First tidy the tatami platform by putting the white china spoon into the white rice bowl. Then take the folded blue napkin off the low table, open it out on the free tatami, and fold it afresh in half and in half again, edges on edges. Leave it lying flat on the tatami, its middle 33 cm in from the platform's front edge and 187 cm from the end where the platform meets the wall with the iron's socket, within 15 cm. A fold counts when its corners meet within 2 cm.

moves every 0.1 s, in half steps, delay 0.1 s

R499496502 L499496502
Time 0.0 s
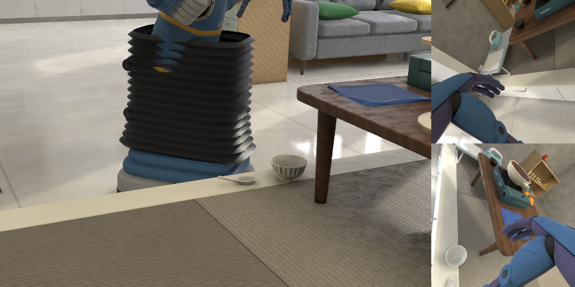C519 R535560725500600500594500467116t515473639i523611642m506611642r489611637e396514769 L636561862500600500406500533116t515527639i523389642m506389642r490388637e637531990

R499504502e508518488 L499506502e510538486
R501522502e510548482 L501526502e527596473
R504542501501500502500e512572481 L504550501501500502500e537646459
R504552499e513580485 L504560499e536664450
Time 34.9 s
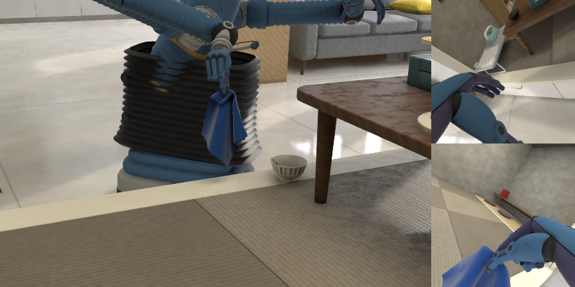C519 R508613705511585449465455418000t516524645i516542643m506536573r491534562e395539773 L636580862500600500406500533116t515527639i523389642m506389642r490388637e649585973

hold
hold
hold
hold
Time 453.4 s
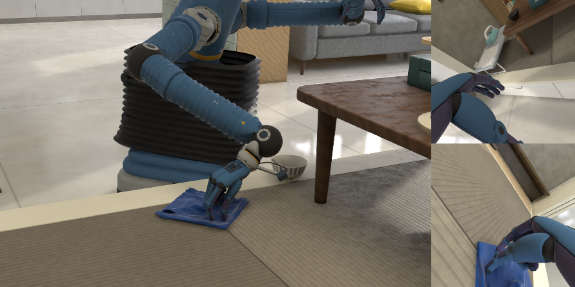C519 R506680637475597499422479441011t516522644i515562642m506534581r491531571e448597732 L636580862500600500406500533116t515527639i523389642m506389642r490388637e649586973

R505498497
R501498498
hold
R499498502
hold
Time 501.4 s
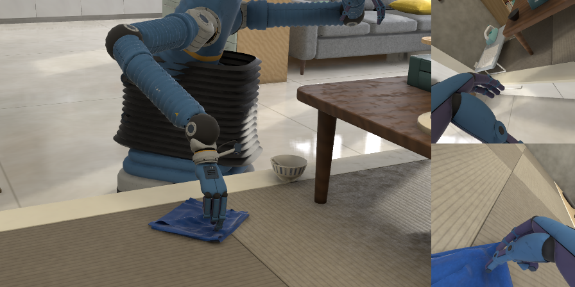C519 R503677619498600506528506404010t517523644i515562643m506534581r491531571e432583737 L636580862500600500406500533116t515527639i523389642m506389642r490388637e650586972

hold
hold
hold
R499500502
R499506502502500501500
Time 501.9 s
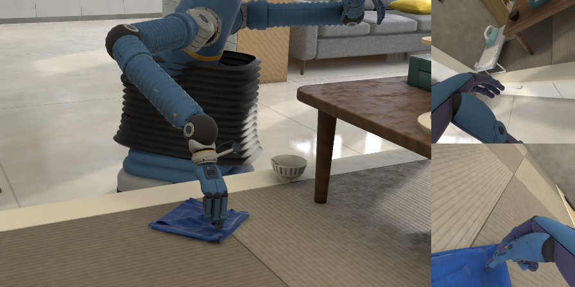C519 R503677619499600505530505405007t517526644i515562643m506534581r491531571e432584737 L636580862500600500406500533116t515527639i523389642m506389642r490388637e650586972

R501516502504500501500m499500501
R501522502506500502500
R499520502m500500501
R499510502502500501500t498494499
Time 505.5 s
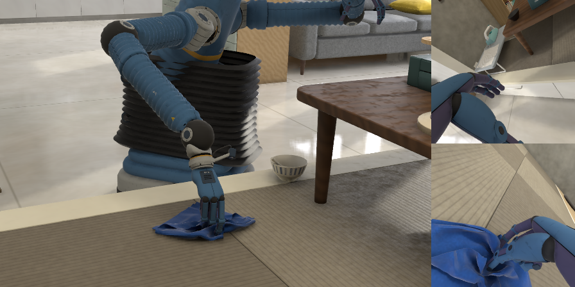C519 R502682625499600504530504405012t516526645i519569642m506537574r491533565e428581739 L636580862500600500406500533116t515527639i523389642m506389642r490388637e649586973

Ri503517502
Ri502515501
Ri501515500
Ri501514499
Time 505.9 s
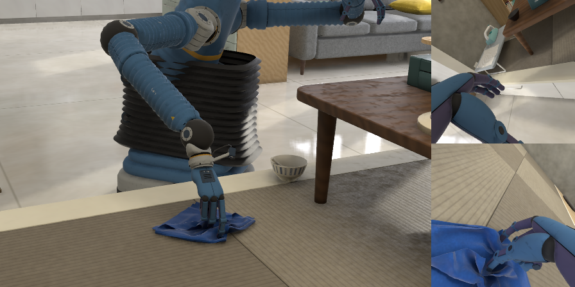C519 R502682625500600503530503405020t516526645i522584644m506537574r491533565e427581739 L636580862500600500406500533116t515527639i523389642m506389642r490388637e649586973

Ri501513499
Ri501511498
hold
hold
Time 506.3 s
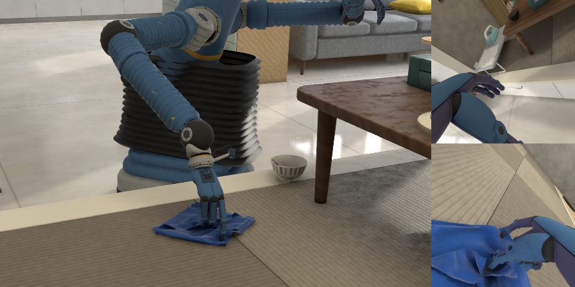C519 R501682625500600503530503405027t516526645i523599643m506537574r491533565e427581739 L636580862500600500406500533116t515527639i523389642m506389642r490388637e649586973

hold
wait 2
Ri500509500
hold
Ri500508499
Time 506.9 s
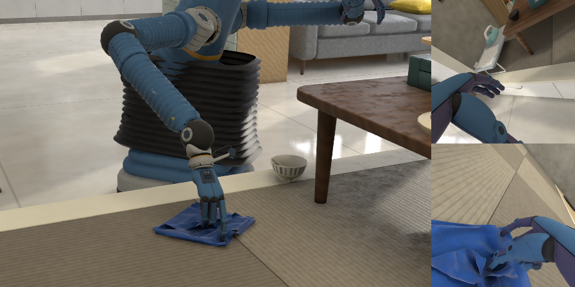C519 R502682625499600504530504405029t516526645i523604642m506537574r491533565e428581739 L636580862500600500406500533116t515527639i523389642m506389642r490388637e649586973

Ri501506499
hold
Ri500503500
hold
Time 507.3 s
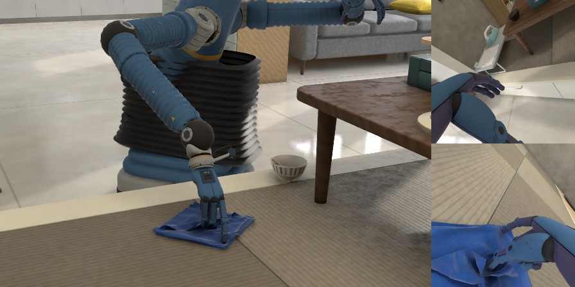C519 R502682625499600504530504405035t516526645i523615641m506537574r491533565e428581739 L636580862500600500406500533116t515527639i523389642m506389642r490388637e649586973

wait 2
R499494504
R499488504
R499474502
R499462502
R499456502
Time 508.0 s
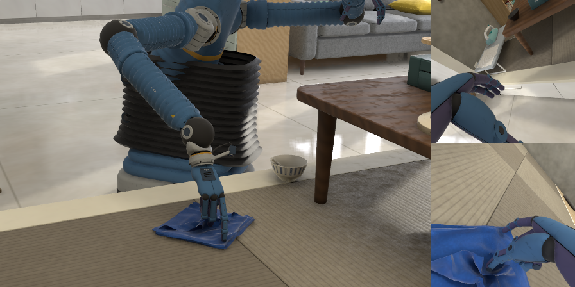C519 R501679625499600504530504405035t516526645i523615641m506537574r491533565e427581739 L636580862500600500406500533116t515527639i523389642m506389642r490388637e649586973

R499458502
R499468502
R500478500
hold
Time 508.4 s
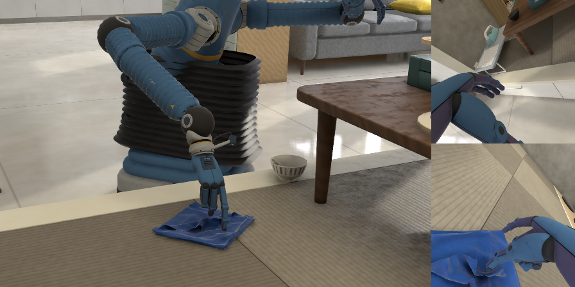C519 R502673625499600504530504405035t516526645i523615641m506537574r491533565e425578740 L636580862500600500406500533116t515527639i523389642m506389642r490388637e649586973

hold
hold
R498496508t499493500i492492501m500498507r500499505
R495498515i492489501
R490500526i494488501
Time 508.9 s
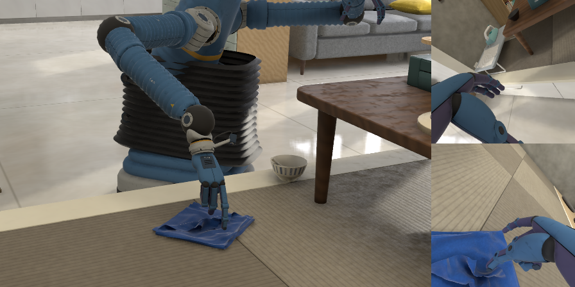C519 R502672625499600504530504405036t516524645i521613642m506536575r491532567e425578740 L636580862500600500406500533116t515527639i523389642m506389642r490388637e649586973

R490502534502500501500i498489500
R491502531t498500500i500490500
R494500521i500490500
Ri500490500
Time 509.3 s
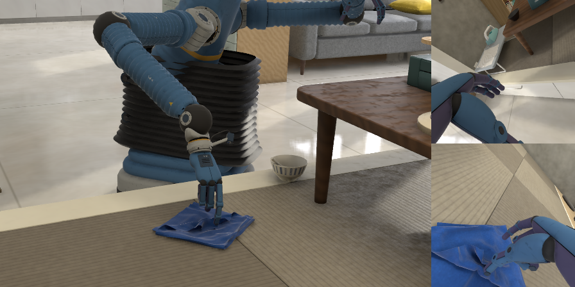C519 R500673631499600504530505405032t516519645i515597642m506535579r491532570e421575742 L636580862500600500406500533116t515527639i523389642m506389642r490388637e649586973

Ri500489500
R499496502i500489500
Ri500489500
Ri500490500
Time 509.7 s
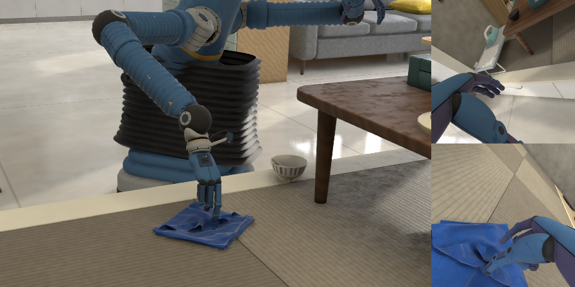C519 R499674632499600505530505405025t516519645i515583642m506535579r491532570e421574743 L636580862500600500406500533116t515527639i523389642m506389642r490388637e649586973

Ri500490500
Ri500490500
Rt498501500i500498500m501500502
Rt499505500i501497499m501500499r500500498
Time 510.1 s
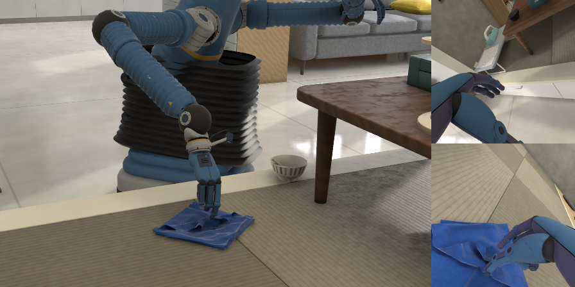C519 R499674632499600505530505405018t516519645i515569642m506535579r491532570e421574743 L636580862500600500406500533116t515527639i523389642m506389642r490388637e649586973

Rt498500500i500497500m500500502r500500501
Rt498500500i500496500m500499502r500500501
Rt498502500i500496499m500499499r500500498
Rt498499500i500499500m500500502r500499500
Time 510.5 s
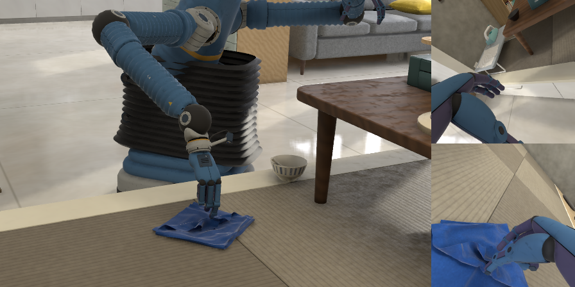C519 R499674632499600505530505405015t516520645i515565642m506535579r491532571e421574743 L636580862500600500406500533116t515527639i523389642m506389642r490388637e649586973

R498498499t498502500i500497499m500500501r500500499
R499500498502500501500t499498499i500500501m501500502r500500502
R498506493504500501500
R497514489504500501500r500500501
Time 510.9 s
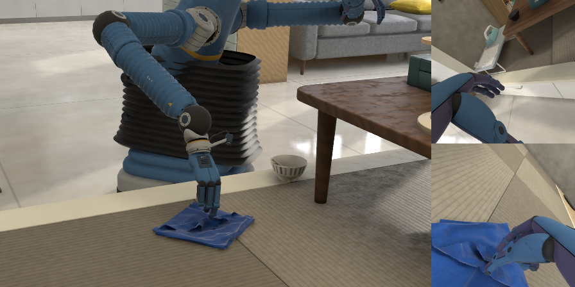C519 R499674631498600506530506405015t517519645i515563642m506535578r491531570e421574742 L636580862500600500406500533116t515527639i523389642m506389642r490388637e649586973

R498520487504500501500t498500500
R498522491
R499518498
R498510499
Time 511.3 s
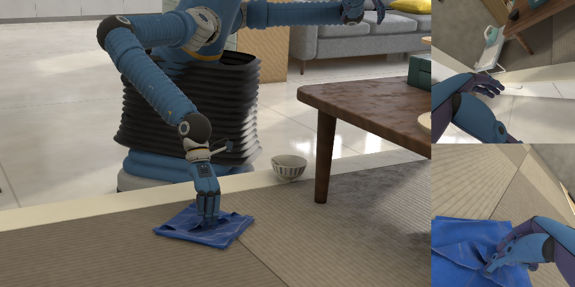C519 R499680629498600508530509405016t517519645i515564643m507535578r491531571e425578740 L636580862500600500406500533116t515527639i523389642m506389642r490388637e649586973

R499502502
R499498502
hold
hold
hold
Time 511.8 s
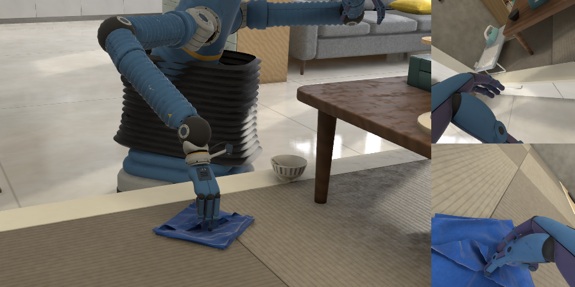C519 R499681629498600508530508405016t517519645i515564643m507535578r491531571e425578740 L636580862500600500406500533116t515527639i523389642m506389642r490388637e649586973

Rt498503500i500496500m500499502
Rt498505500i500494500
Ri500494500
Rt498504500i500494500
Rt498504500i500494500
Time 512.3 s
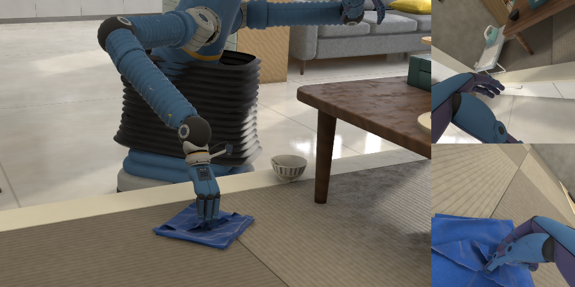C519 R499681629498600508530508405010t517522645i515558643m506535579r491531571e425578740 L636580862500600500406500533116t515527639i523389642m506389642r490388637e649586973

Ri500494499
Rt498504499i499494499
Ri499494499
Rt498504499i500495500
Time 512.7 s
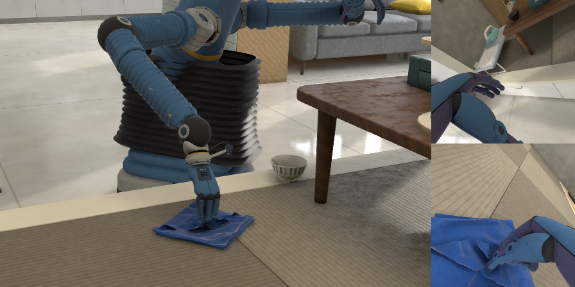C519 R499681629498600508530508405003t516525644i515551642m506535579r491531571e425578740 L636580862500600500406500533116t515527639i523389642m506389642r490388637e649586973

Rt498505499i500495500
Rt498505499i500495500
Rt498505500i500495500
Rt499505500i501495500
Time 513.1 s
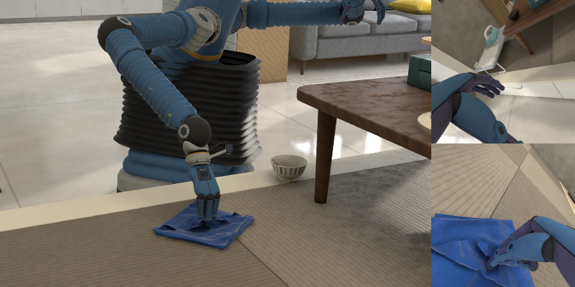C519 R499681629498600508530508405000t516529644i515546643m506535579r491531571e425578740 L636580862500600500406500533116t515527639i523389642m506389642r490388637e649586973

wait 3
Rt498500500i500495498
Rt499505500i501491496m500499500r500500499
Rt499509500i502488495m500500496r500500496
Ri502489495
Rm500500496r500500496
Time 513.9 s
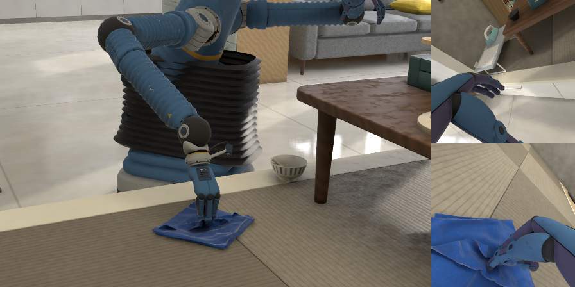C519 R499681629498600508530508405000t516528644i515543644m506535578r491531569e425578740 L636580862500600500406500533116t515527639i523389642m506389642r490388637e649586973

Rm501500496r500501496
hold
Rm500500496r500501497
Rr500501497
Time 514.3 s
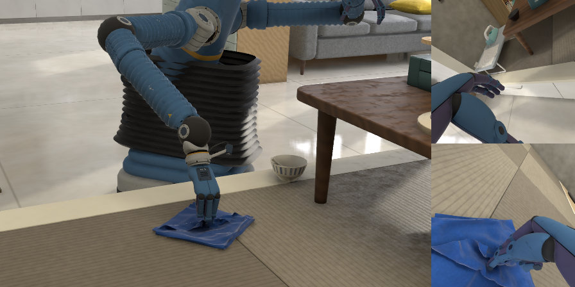C519 R499681629498600508530508405000t516528645i515543644m506536576r491532564e425578740 L636580862500600500406500533116t515527639i523389642m506389642r490388637e649586973

Rr500501497
R499492504m501500496r500501497
R498488508r500501497
R496482513r500502498
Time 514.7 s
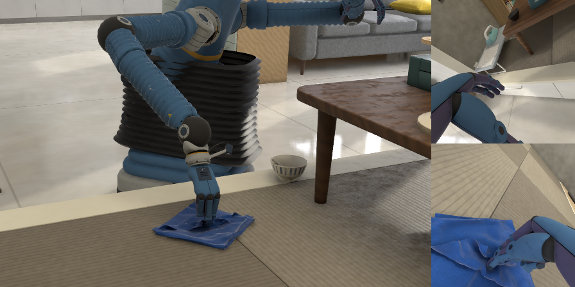C519 R499681629498600508530508405000t516528645i515543644m506536575r491534560e425578740 L636580862500600500406500533116t515527639i523389642m506389642r490388637e649586973

R495478517e491502503
R494476519m500500496
R496478520
R496482513
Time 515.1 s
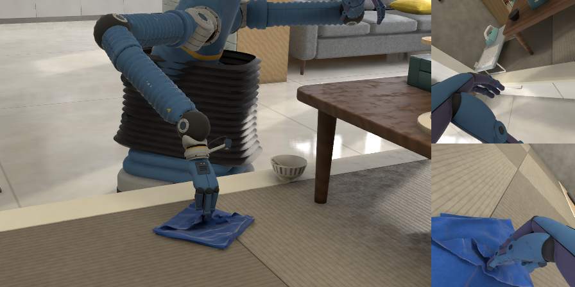C519 R498678632498600508530508405000t516528645i515543644m506536575r491535558e422576742 L636580862500600500406500533116t515527639i523389642m506389642r490388637e649586973

R499486510502498501500
Rm501500496
R499494502500500500500
hold
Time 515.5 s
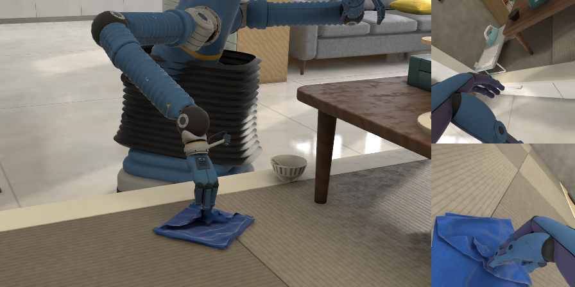C519 R497676634497600509531509405000t516528645i515543644m506536574r491535558e420575743 L636580862500600500406500533116t515527639i523389642m506389642r490388637e649586973

hold
R498494508498500499500
R496492513496500499500
R493490523490500497500
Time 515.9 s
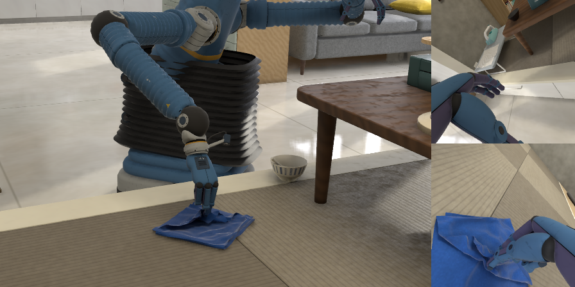C519 R497676635498600508530508405000t516528645i515543644m507536574r491535558e420574743 L636580862500600500406500533116t515527639i523389642m506389642r490388637e649586973

R492488533487500496500
R490488539487500496500
R490488539489500495500
R493492529491500495500
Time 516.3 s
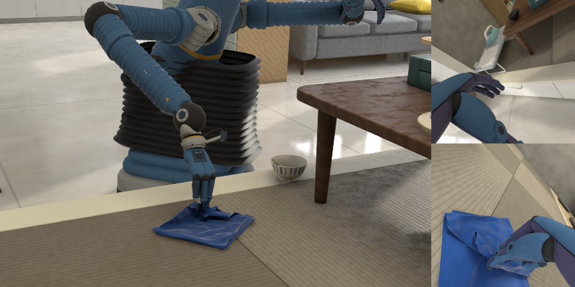C519 R496674641500600499530499405000t516528645i515543644m507536574r491535558e414568747 L636580862500600500406500533116t515527639i523389642m506389642r490388637e649586973

R496492520
R499494510498500499500
hold
hold
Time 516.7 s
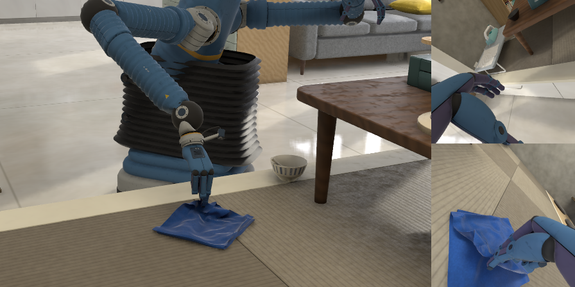C519 R495674644502600495530495405000t516528645i515543644m507536574r491535558e411565750 L636580862500600500406500533116t515527639i523389642m506389642r490388637e649586973

hold
hold
R496498505494500498500
R495502509490500497500
R493506517483500495500
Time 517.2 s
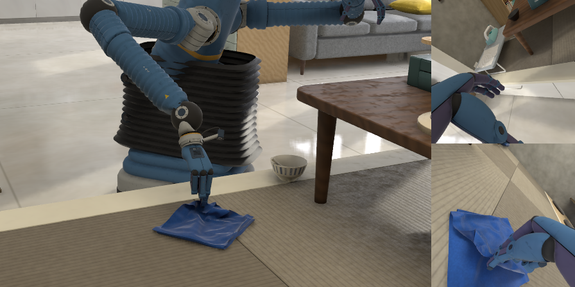C519 R495674644502600493530493405000t516528645i515543644m507536574r491535558e411565750 L636580862500600500406500533116t515527639i523389642m506389642r490388637e649586973

R494512525475500492500
R493516529471500491500
R494514527472500489500
R496510522478500491500
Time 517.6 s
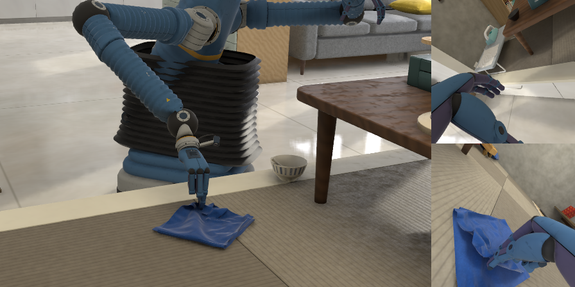C519 R494677648507597476529475408000t516528645i515543644m507536574r491535558e404569754 L636580862500600500406500533116t515527639i523389642m506389642r490388637e649586973

R498506514487500496500
R498500508494500498500
hold
hold
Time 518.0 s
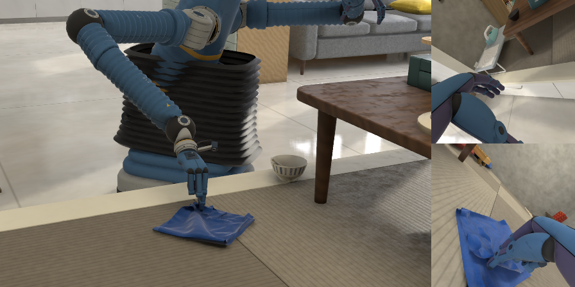C519 R494679650511594468528466410000t516528645i515543644m507536574r491535558e398575757 L637580862500600500406500533116t515527639i523389642m506389642r490388637e649586973

R500496500
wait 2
Ri502490495m500500497
R499494502t499505500i501496497m500499499r500499502
Rt499498500i500509498m500498503r500497507
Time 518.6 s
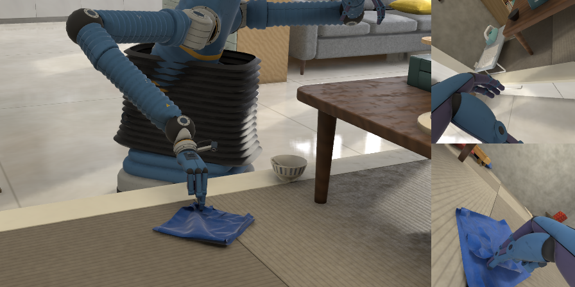C519 R494679650511594468528466410000t516528645i515543644m506536574r491535558e398575757 L636580862500600500406500533116t515527639i523389642m506389642r490388637e649586973

Rt499493500i500518499m500498505r500498509
Rt498492500i499518500m500498505r500499507
Ri500511501m500499504r500499506
hold
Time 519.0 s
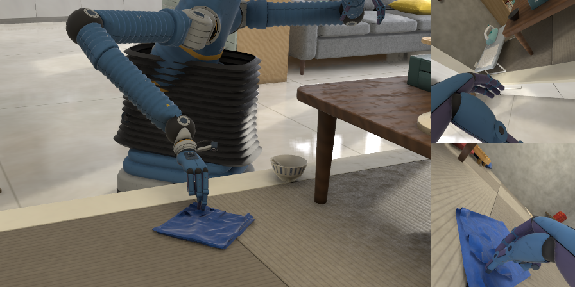C519 R494679650511594468528466410011t516522645i515561642m506534578r491533567e398575757 L636580862500600500406500533116t515527639i523389642m506389642r490388637e649586973

Rr500499502
Ri500499500
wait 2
R498490501
R497486503504500501500
R496476505510500503500t499500499m500501502
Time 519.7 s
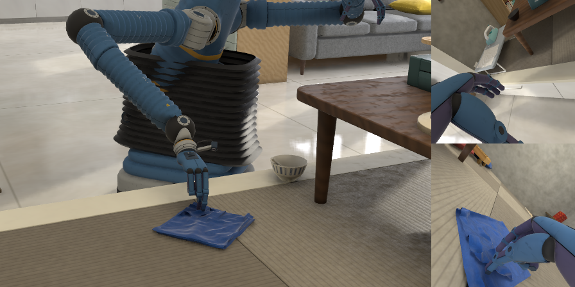C519 R494679650511594468528466410012t516521645i515562643m506533579r491532570e398575757 L636580862500600500406500533116t515527639i523389642m506389642r490388637e649586973

R496466507515500505500
R495460511521500506500e523454492
R496460513526500510500m500500502e530448490
R496464513528500511500m500500502e538444486
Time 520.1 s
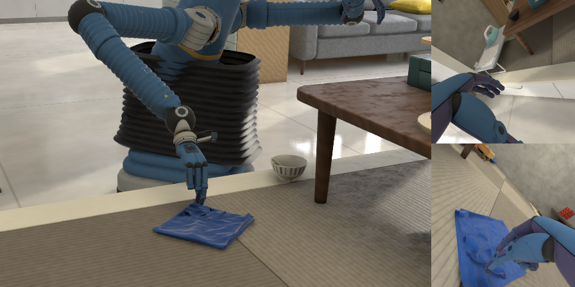C519 R492674652507597478529477407010t516523644i515562643m506534579r491532570e400567757 L636580862500600500406500533116t515527639i523389642m506389642r490388637e649586973

R498468514529500509500e540450485
R497476510523500507500
R500484506515500505500
R501490504t499498499
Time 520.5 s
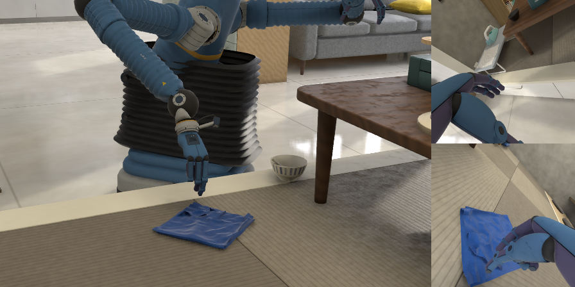C519 R491668655501600497530497405010t516523644i515562643m506534579r491532570e406556756 L636580862500600500406500533116t515527639i523389642m506389642r490388637e649586973

Rm500500502
hold
hold
R500498494
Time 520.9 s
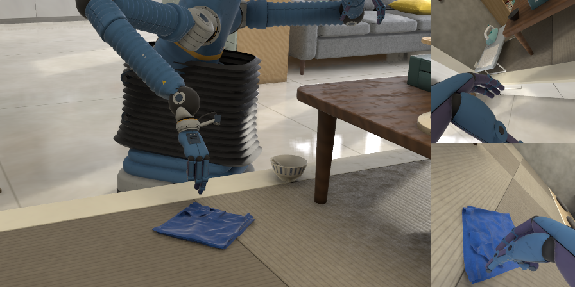C519 R492668656500600500530500405009t516524644i515562643m506534580r491532570e407555756 L636580862500600500406500533116t515527639i523389642m506389642r490388637e649586973

R501502482
R505512464
R507518448
R507522442
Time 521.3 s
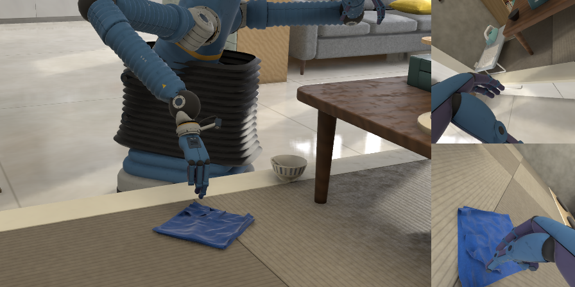C519 R492670650500600500530500405009t516524644i515562643m506534580r491532570e409558753 L636580862500600500406500533116t515527639i523389642m506389642r490388637e649586973

R507520444
R505512456
R504506472t499497498
Rm500501502
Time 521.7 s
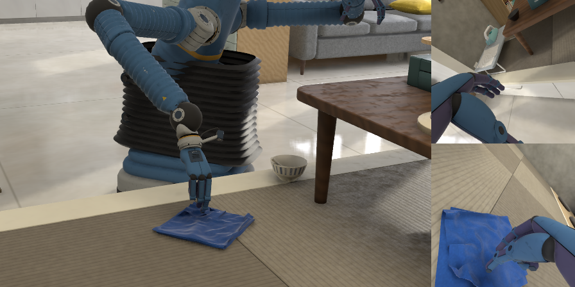C519 R494674639500600500530500405009t516524644i515562643m506534580r491532570e415565747 L636580862500600500406500533116t515527639i523389642m506389642r490388637e649586973

R501496498
Rm500500502
hold
hold
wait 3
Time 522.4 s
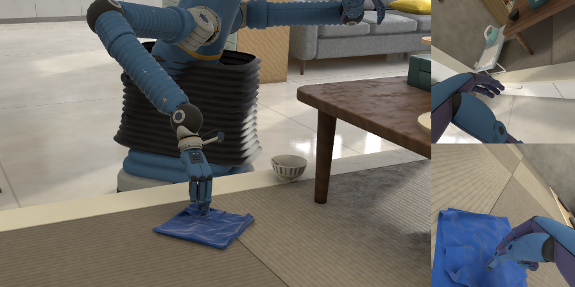C519 R494675638500600500530500405007t517527644i515562643m506535581r491532570e416566747 L636580862500600500406500533116t515527639i523389642m506389642r490388637e649586973

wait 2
R499496502504500501500t499494499
R503498503511500503500t499491499i500502500
R507498504521500506500
R513500506529500509500
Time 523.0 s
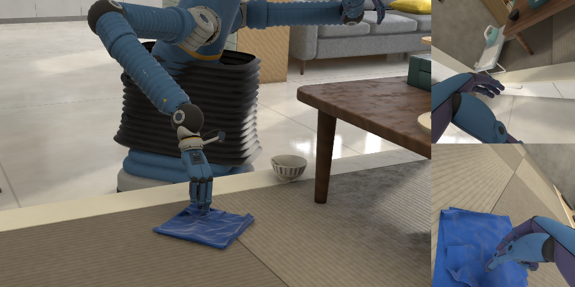C519 R494675639498600505530506405011t517523644i515563643m506534582r491532570e417566746 L636580862500600500406500533116t515527639i523389642m506389642r490388637e649586973

R515502507533500510500
R515504507533500510500
R510508509529500509500
R507512511523498507500
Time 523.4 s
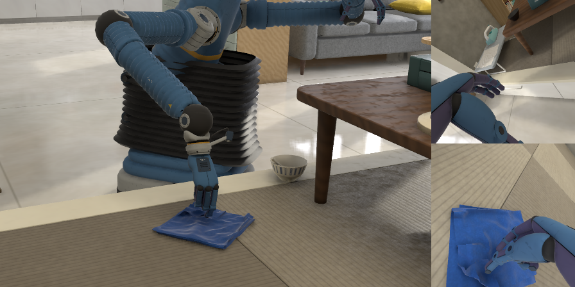C519 R497677641492596528529529409012t517522644i515564643m506534582r491532570e423574741 L636580862500600500406500533116t515527639i523389642m506389642r490388637e649586973

R503512509513500506500
R500506506
R499500504500500500500t498496499m501500500
hold
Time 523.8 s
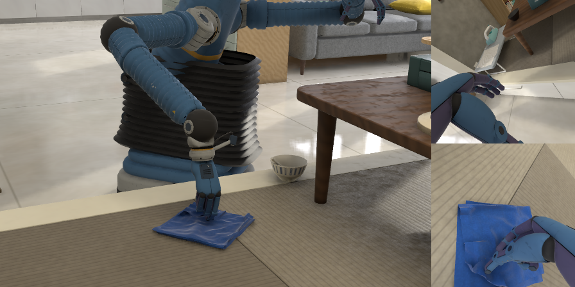C519 R497679643489593536528538412012t517522644i515564643m506534582r491532570e428578739 L636580862500600500406500533116t515527639i523389642m506389642r490388637e649586973

Rm500500499
R499496502t498497500m500500499
hold
R499494504
R498494506
